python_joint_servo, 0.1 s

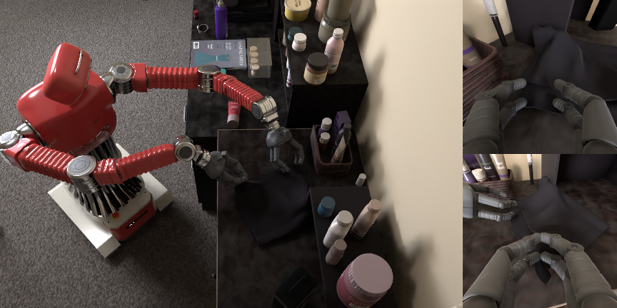R joints 121 -13 -90 50 -111 49 -51, 766 252 81, 67 46 -59, 57 -82 0, 0, tips 18 -3 147, 18 6 147, -18 8 147, -18 -7 147. L joints 99 52 -60 65 -100 51 -97, 849 441 43, 80 -20 -56, -24 -97 0, 44, tips 18 30 147, 18 -30 146, -18 -30 146, -18 31 147. Torso joints 157. Camera 1248 -284 1300, -39 40 -83, 72 70 0
right.servo_j([2.109, -0.224, -1.573, 0.879, -1.935, 0.860, -0.883])
right.gripper.move(0.000)
right.move_thumb(0.018, -0.003, 0.147)
right.move_index(0.018, 0.006, 0.147)
right.move_middle(-0.018, 0.008, 0.147)
right.move_ring(-0.018, -0.007, 0.147)
left.servo_j([1.731, 0.911, -1.053, 1.129, -1.743, 0.892, -1.687])
left.gripper.move(0.044)
left.move_thumb(0.018, 0.030, 0.147)
left.move_index(0.018, -0.030, 0.146)
left.move_middle(-0.018, -0.030, 0.146)
left.move_ring(-0.018, 0.031, 0.147)
torso.move(0.157)

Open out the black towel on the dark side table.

right.servo_j([2.108, -0.225, -1.573, 0.877, -1.934, 0.859, -0.885])
right.move_thumb(0.018, 0.021, 0.131)
right.move_index(0.018, -0.031, 0.122)
right.move_middle(-0.018, -0.028, 0.123)
right.move_ring(-0.018, 0.029, 0.123)
left.servo_j([1.758, 0.930, -1.059, 1.197, -1.817, 0.889, -1.568])
left.gripper.move(0.046)
left.move_thumb(0.018, 0.031, 0.147)
left.move_index(0.018, -0.031, 0.146)
left.move_middle(-0.018, -0.031, 0.146)
